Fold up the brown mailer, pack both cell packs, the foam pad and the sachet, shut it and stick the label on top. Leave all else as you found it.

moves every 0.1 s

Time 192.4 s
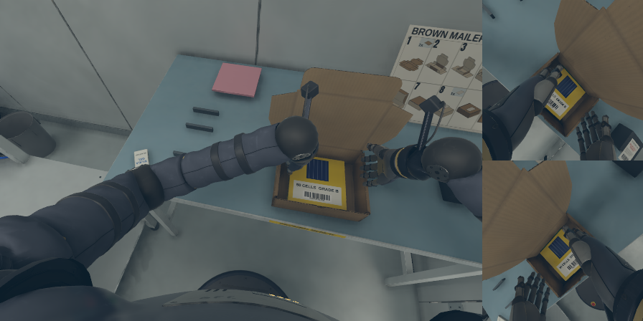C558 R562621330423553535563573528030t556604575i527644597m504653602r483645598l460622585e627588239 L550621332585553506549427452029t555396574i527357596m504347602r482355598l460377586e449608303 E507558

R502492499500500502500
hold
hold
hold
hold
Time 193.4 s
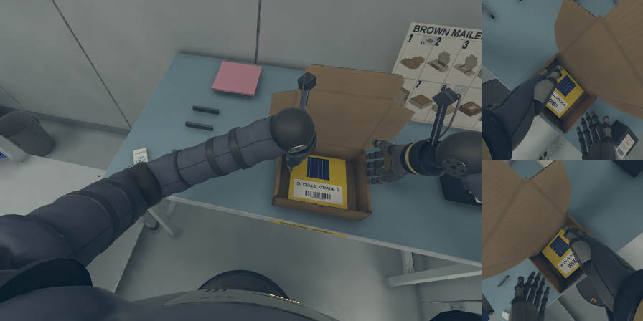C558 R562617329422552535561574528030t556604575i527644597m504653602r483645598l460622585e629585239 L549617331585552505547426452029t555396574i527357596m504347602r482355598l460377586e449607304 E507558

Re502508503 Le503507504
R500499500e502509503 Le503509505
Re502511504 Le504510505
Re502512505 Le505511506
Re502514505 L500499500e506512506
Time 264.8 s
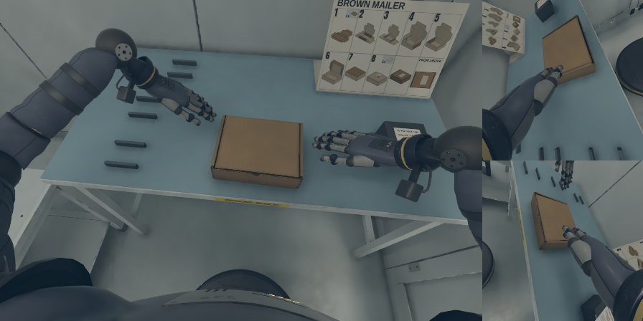C558 R561620319500600500432500573030t555604574i526644596m505653602r482644597l460623585e614606240 L453622359480598496404480482030t556396574i527357597m504346602r483355598l460377585e391585299 E507558

Re504516512 Le500514505
Re503515513 Le500514505
Re503515513 Le500514505
Re503514513 Le501514505
Re503514513 Le501513505
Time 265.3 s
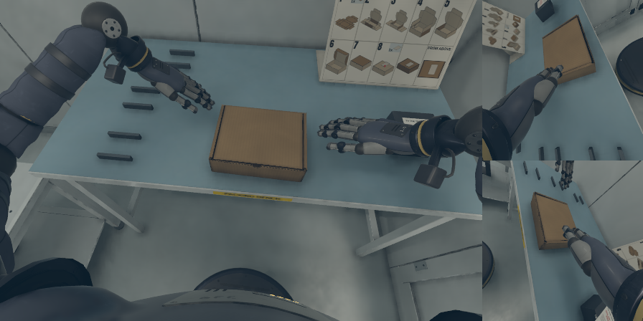C558 R561609319500600500432500573030t555604574i526644596m505653602r482644597l460623585e616603247 L453610359480598496404479482030t556396574i527357597m504346602r483355598l460377585e391581301 E507558

Re503514513 L500500500e501513505
Re503512513 Le501512505
R500500500e502510511 Le501510504
Re501508509 Le501508504
Re501507507 L500501499e501507503
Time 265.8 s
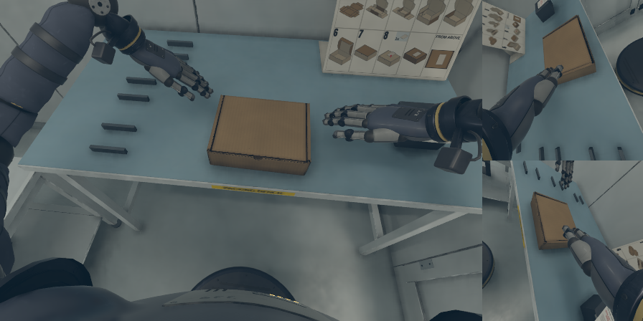C558 R561600319500600500432500573030t555604574i526644596m505653602r482644597l460623585e617599252 L453601359480598496404480482030t556396574i527357597m504346602r483355598l460377585e392577304 E507558

R500501500 Le501506502
hold
hold
hold
hold
Ri500499501
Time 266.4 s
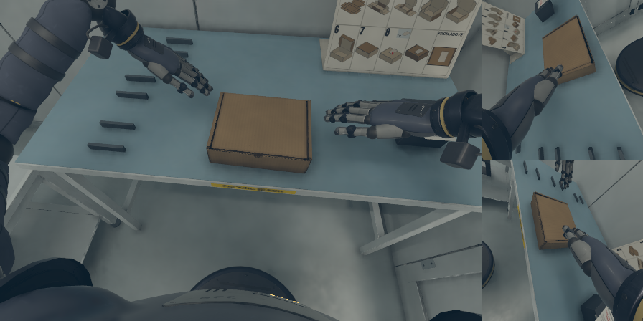C558 R561598319500600500432500573030t555604574i526644596m505653602r482644597l460623585e617599254 L453599359480598496404479482030t556396574i527357597m504346602r483355598l460377585e392577304 E507558

Rt513490506i499494507m500498503r500500501
Rt523464523i497484516m499486512r502494507l501498502
Rt511435540i496475521m499469520r503482516l504493507 L500500500
Rt474415544i496469520m500465518r504477518l508488512
Rt445420528m500470510r503476514l509486512
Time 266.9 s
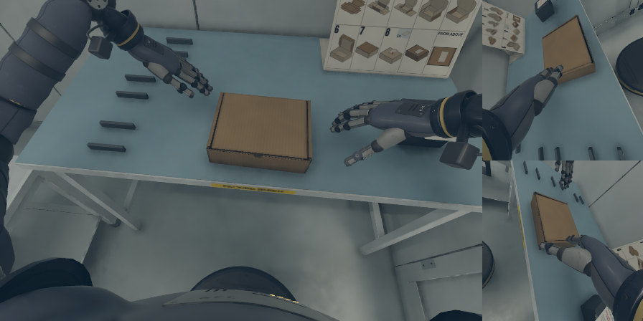C558 R561598319500600500432500573065t569541615i522618619m504623622r485628612l465616593e617599254 L453599359480598496404479482030t556396574i527357597m504346602r483355598l460377585e392577304 E507558

Rt451452510m500483503r502484508l506491508
Rt473473498r501487505l503496503
Rt488489497m500498500l502496503
Rt493495498
R498500500500499501500
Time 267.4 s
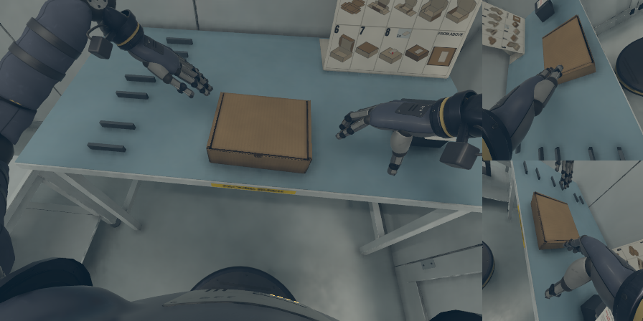C558 R561598319500600500432500573096t517488623i521606624m504607625r487608622l472604602e617599254 L453599359480598496404479482030t556396574i527357597m504346602r483355598l460377585e392577304 E507558

R494501500502496505500
R489501500504493509500
R485500501507490513500
R483499502510488517500
R484496504514489521500e487521476
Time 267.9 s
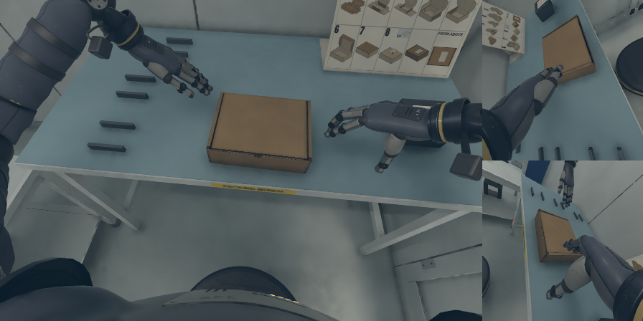C558 R555598320481598509424480561096t515488623i521606624m504607625r487607622l472604602e613605249 L453599359480598496404479482030t556396574i527357597m504346602r483355598l460377585e392577304 E507558

R488493507518493525500e485521470
R497490509521498526500e482522465
R510488511523505526500e479521460
R525489513524513525500e477518456
R541494513523521522500e475514452
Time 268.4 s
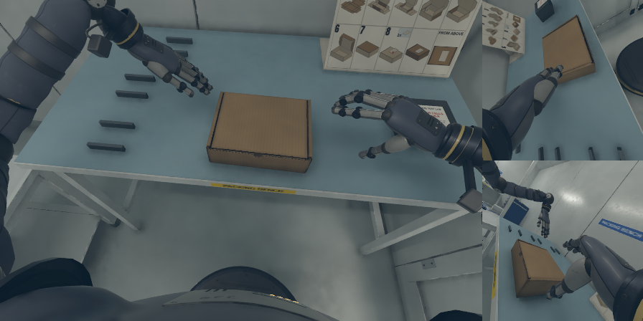C558 R555591326443569544446428543096t515488623i521606624m504607625r487607622l472604602e604615230 L453599359480598496404479482030t556396574i527357597m504346602r483355598l460377585e392576304 E507558

R557501510520528517500e474509451
R570509505516534513500e475505451
R579517497511537508500e476501453
R580524488505537504500e478497456
R576527480501535501500e480494461
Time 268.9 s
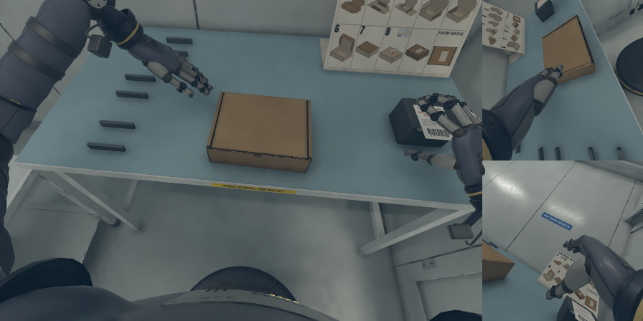C558 R593595329472543586488410541096t515488623i521606624m504607625r487607622l472604602e591617205 L453599359480598496404479482030t556396574i527357597m504346602r483355598l460377585e392577304 E507558

R567527475498530499500e483493467
R555524475497525498500e486492474
R540518479497518499500e490493482
R523511487497511499500e494496489
R509504495e498499496
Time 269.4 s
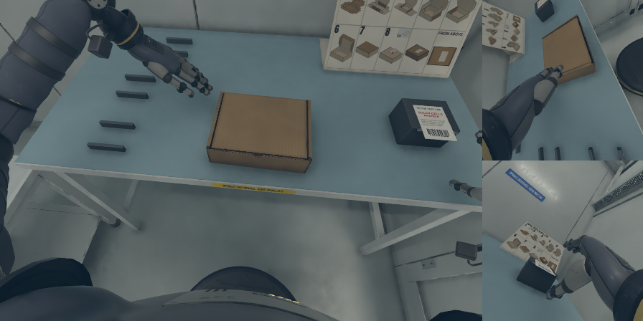C558 R620607318507547588504412547096t515488623i521606624m504607625r487607622l472604602e585614193 L453599359480598496404479482030t556396574i527357597m504346602r483355598l460377585e392577304 E507558

R502500499e500500499
R500500500e500500499
Re500500499
hold
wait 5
R501507510t500512501i500494501m500493500r500493500l500495503
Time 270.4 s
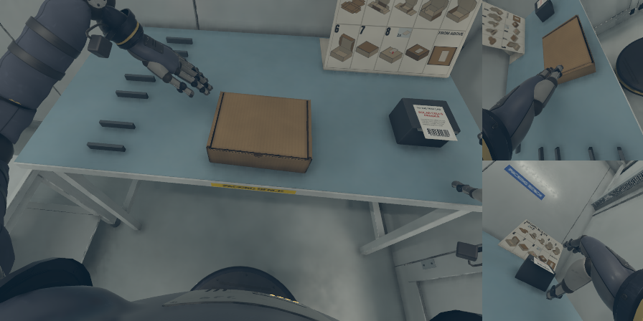C558 R620607317508547588504412547096t515488623i521606624m504607625r487607622l472604602e585614192 L453599359480598496404479482030t556396574i527357597m504346602r483355598l460377585e392577304 E507558

R501515520501501500500t500518501i500488501m500488500r500487500l500491505
R501519525t500516501i500487501m500488500l500491504
R501518524t500514500i500488500m500488500r500489500l500491504e499511523
R501514522t500513500i500488500m500488500r500489500l500493503 L500500500
R502509520t500512500i500489500m500488500r500489500l500486502
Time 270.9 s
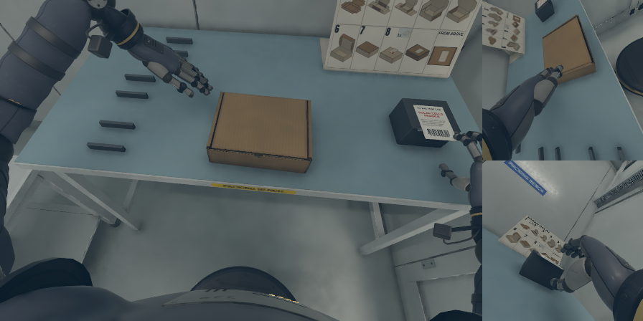C558 R621615329509546588505411546061t515512624i521586626m504588625r487589622l472591609e584620204 L453599359480598496404479482030t556396574i527357597m504346602r483355598l460377585e392577304 E507558

R502505518t500504500i500488500m500488500r500488500l501487501
R502501517t500502500i500495500m500494500r500489500l500491499
R502500517t500502500i500495500m500495500r500495500l500499499
R502500517m500496500r500497500l500499500
R502500517t500502500i500497500m500499500l500499500
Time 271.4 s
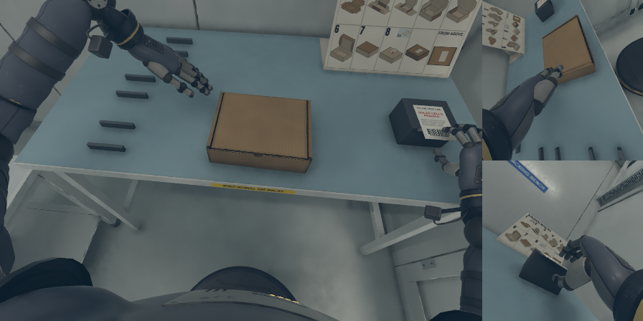C558 R622616339509546588505411546042t515518624i521575626m504576625r487576622l472578609e587622213 L453599359480598496404479482030t556396574i527357597m504346602r483355598l460377585e392577304 E507558

R502499516t501512498i500492499m500496499
R501499510t500503500i500498500m500499500
Rt500498500i500502500
R500500500t499494501
hold
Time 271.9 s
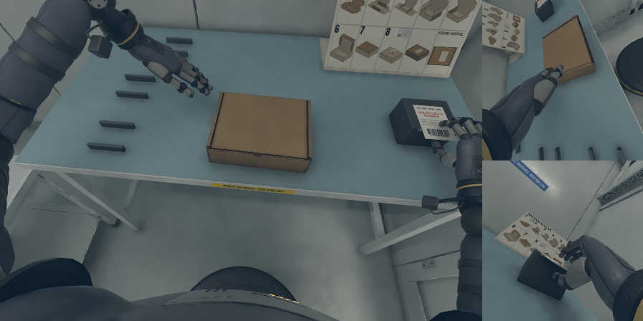C558 R623616343509546588505411546038t515521624i521573625m504574625r487575622l472577609e588622217 L453599359480598496404479482030t556396574i527357597m504346602r483355598l460377585e392577304 E507558

Rt500503500i500495500m500496500r500495500l500496500
Rt500505500i500495500m500495500r500494500l500495500
Ri500495500m500495500r500494500l500495500
Rt500504500i500495500m500495500r500494500l500495500
Rt500503500i500495500m500495500r500494500l500495500
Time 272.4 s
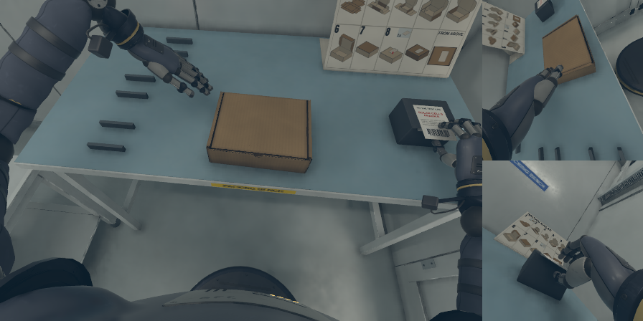C558 R623616343509546588505411546028t515525624i521568625m504568625r487568622l472570609e588622217 L453599359480598496404479482030t556396574i527357597m504346602r483355598l460377585e392577304 E507558

Rt500504500i500495500m500495500r500494500l500495500
Rt500504500i500495500m500495500r500494500l500495500
Rt500504500i500495500m500495500r500494500l500495500
Rt500504500i500494500m500495500r500494500l500495500
Rt500504500i500494500m500495500r500494500l500495500
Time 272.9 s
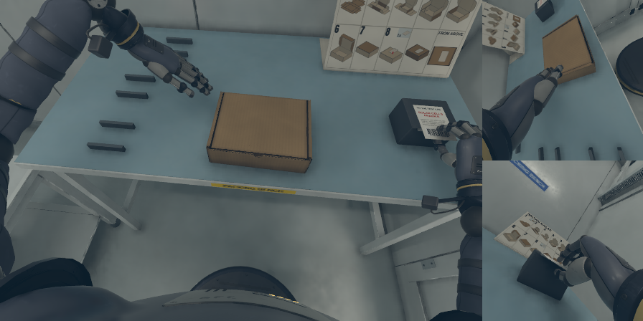C558 R622616343509546588505411546014t515531624i521559626m504560625r487558622l472562609e588622217 L453599359480598496404479482030t556396574i527357597m504346602r483355598l460377585e392577304 E507558

Rt500504500i500494500m500495500r500494500l501495500
Rt500504500i500494500m500495500r500495499l501495500
Rt499504500i500498500m500495500l500495500
Rt499505500m500497500r500499499l500495500
Rt500505500i500500499m500500499l500497500
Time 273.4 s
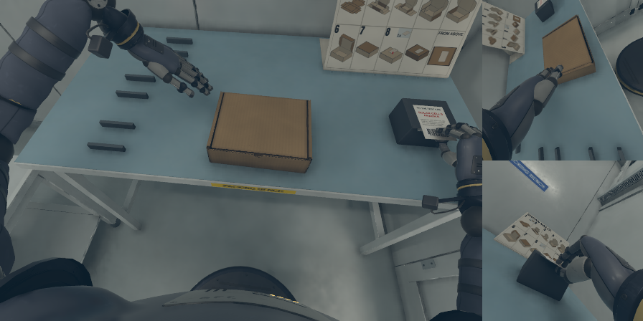C558 R623616343509546588505411546003t515536625i521554626m504554626r487552621l472554609e588622217 L453599359480598496404479482030t556396574i527357597m504346602r483355598l460377585e392577304 E507558

Rt501506498i500494498m500497498r501499500l500495500
Rt502519492i499486495m500492496r501497499
Rt504530484i498479491m501488494r501495498
R500500500t504532483i497478490m501487494r501494497
R499495498i498478489
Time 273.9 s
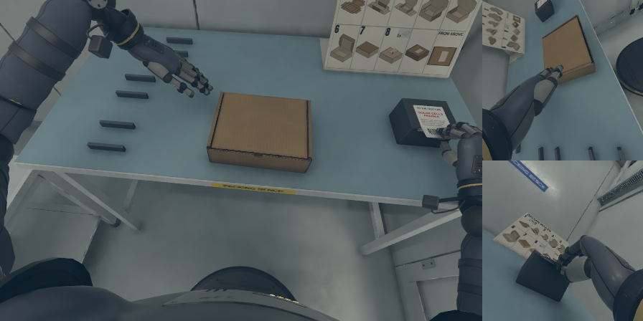C558 R623615343509546588504411546000t515541623i521552626m504553625r488552621l472549609e588622217 L453599359480598496404479482030t556396574i527357597m504346602r483355598l460377585e392577304 E507558

R499488495
R499481491
R498475487
R498471487t505528485r500499500
R496470488
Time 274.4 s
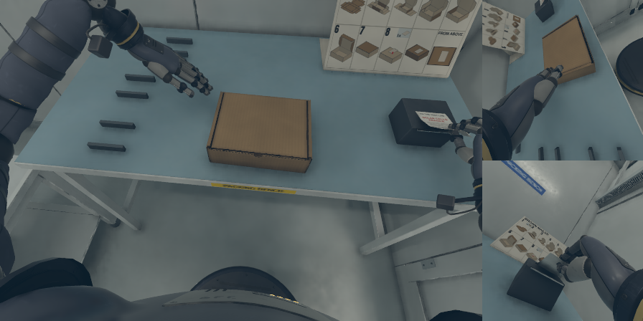C558 R622607339509546588505411546000t515543622i520552625m504552625r488547619l472549609e598615210 L453599359480598496404479482030t556396574i527357597m504346602r483355598l460377585e392577305 E507558

R487474491
R476480496
R462487503e519482497
R452492508e516489507
R447496510500501500500e512496515
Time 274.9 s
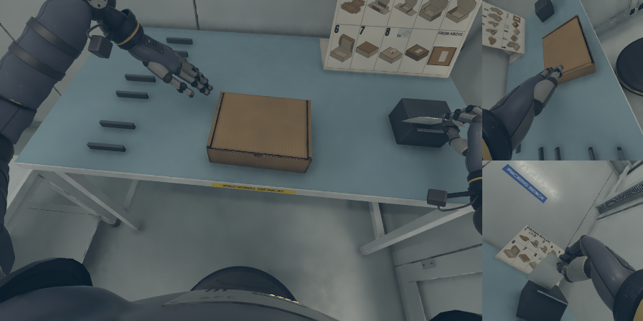C558 R609596337509547588505411546000t515543622i520552625m504552625r488547620l472549609e610604205 L453599359480598496404479482030t556396574i527357597m504346602r483355598l460377585e392577305 E507558

R446497511e508502522
R446497511e502509527
R446497511e495515531
R445497511500500500500t504527485i499478489m501488493e487521534
R444496512e479525536
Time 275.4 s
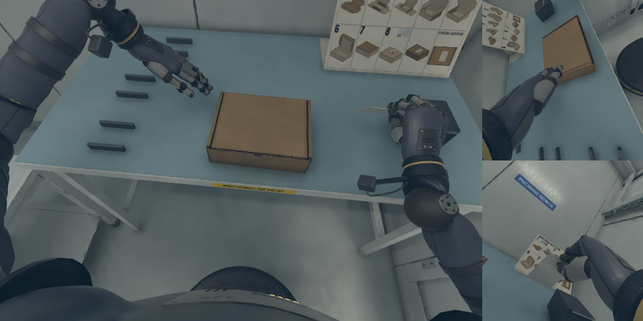C558 R581594343510546588505411546000t515543622i520552625m504552625r488547620l472549609e609610220 L453599359480598496404479482030t556396574i527357597m504346602r483355598l460377585e392577304 E507558

R444496511500500500500e471527535
R445497511e465527534
R445498511e460525532
R446498511t503526486e457522530
R446497511500500500500e454518528
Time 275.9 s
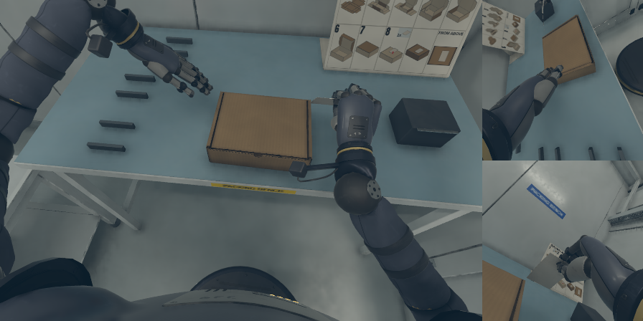C558 R548593349511546588506411546000t515543622i521552626m501551625r488547619l472549609e589623238 L453599359480598496404479482030t556396574i527357597m504346602r483355598l460377585e392577304 E507558

R447498511t502519491i499481491m504490494e453514527
R446497511t501516493i499483492m504491495r500501501e455509526
R446498511e466502533
R446498510500500500500t501518492i500482492m500491495e475496540
R450498510t502521490i500481491r500499500e473495535
